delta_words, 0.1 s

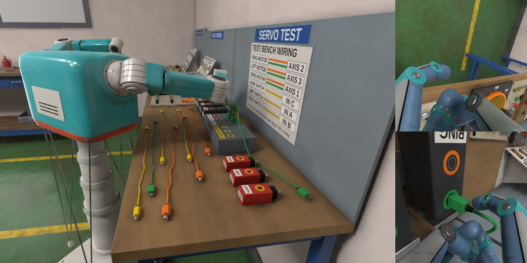R 104 324 1353, -5 62 79, 58 -62 52, 0, tips 0 26 79, 26 0 123, 0 26 123, 15 0 92. L -510 225 1483, -22 82 53, -87 -41 26, 0, tips 0 -26 79, 25 0 123, 0 -25 124, 15 0 92. Base. Camera 1256, 0 39 92, 100 0 0

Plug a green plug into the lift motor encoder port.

R left 6 up 24 near 34 tipaway 0t500497505i501500500m500500500r504500491 L right 0t500503506i500500500m500500500r503500491 B500500500
